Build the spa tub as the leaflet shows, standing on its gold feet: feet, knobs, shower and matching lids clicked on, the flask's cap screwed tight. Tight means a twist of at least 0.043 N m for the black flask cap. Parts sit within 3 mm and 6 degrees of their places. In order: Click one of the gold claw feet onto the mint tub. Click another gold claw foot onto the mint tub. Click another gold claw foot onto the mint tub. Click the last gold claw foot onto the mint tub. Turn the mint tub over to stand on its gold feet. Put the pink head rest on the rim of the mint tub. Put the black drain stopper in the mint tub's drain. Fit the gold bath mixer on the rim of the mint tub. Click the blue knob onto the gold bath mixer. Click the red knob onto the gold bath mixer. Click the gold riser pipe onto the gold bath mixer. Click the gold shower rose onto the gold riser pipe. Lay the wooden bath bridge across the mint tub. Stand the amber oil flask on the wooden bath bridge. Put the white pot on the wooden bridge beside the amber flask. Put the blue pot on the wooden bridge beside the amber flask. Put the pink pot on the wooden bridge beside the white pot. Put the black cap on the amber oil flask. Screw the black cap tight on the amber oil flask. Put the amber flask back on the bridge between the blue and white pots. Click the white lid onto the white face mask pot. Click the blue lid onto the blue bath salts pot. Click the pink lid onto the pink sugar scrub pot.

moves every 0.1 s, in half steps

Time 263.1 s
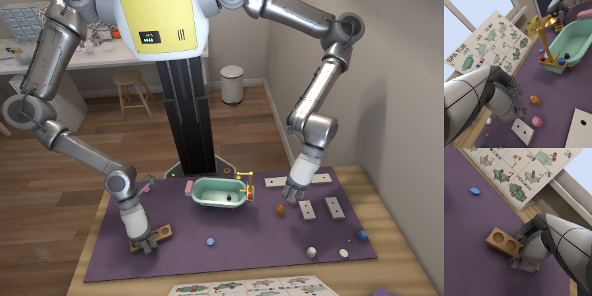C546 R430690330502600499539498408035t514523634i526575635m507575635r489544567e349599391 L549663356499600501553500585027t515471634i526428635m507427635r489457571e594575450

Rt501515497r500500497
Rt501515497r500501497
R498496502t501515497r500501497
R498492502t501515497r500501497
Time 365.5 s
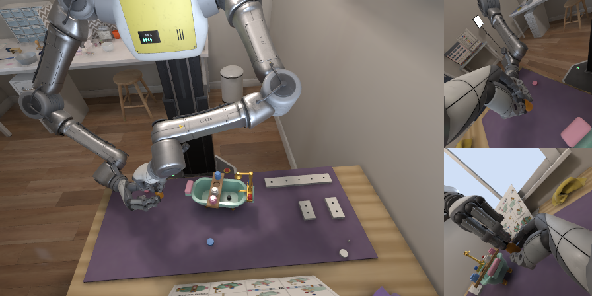C546 R436668360600507504504499400017t516533634i525566635m508566635r489546560e330612425 L436657359500600500592500461007t516463634i526440635m507441635r488454560e534588388

Rt501530488 L500498502500538500500t497491498
Rt501530488i498485494 L500498502500540498500t497490497
Rt501530488 L502498502500540498500t497490497
Rt501530488 L502498502500538500500t497489497
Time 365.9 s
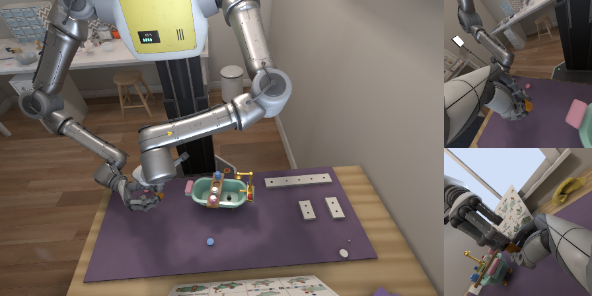C546 R436668360600507504504499400017t516533634i526566635m508566635r489546560e330612425 L436657360500600500577500436007t516463635i526440635m507441635r488454560e527586384

Rt501530488i497486495 L502498502500538500500t497490497
Rt501530488 L502498502500540498500t497490497
Rt501530488 L502498502500540498500t497490497
Rt501530488 L502498502500538498500t497490497
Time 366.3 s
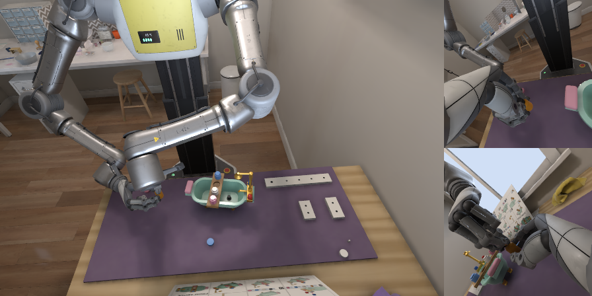C546 R436668360600507504504499400017t516533634i526566635m508566635r489546560e330612425 L436657360500600500555500416007t516463635i526440635m507441635r488454560e519584381

Rt501530488m498485493 L502498502500538498500t497490497
Rt501530488 L502498502500538500500t497490497
Rt501530488 L502498502500540500500t497490497
Rt501530488 L502498502500540498500t497490497
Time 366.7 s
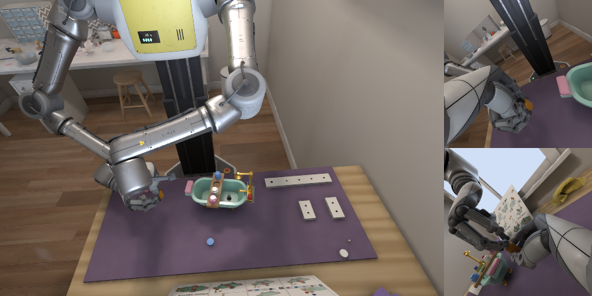C546 R436668360600507504504499400017t516533634i526566635m508566635r489546560e330612425 L436657360500600500528500404007t516463635i526440635m507441635r488454560e510582379

Rt501530488 L500498504500538498500t497490497e454484492
Rt501530488 L500498504498538500500t497490497
Rt501530488 L502498502498540500500t497490497
Rt501530488 L502496502500540500500t497490497
